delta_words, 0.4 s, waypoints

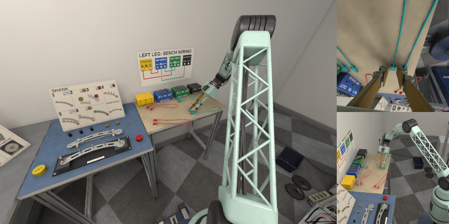R 213 585 861, -61 78 -15, 24 0 -97, 31. Base. Camera 614, 0 59 81, 100 0 0

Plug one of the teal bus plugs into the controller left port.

R right 0 tipaway 0 close 31 B500500500
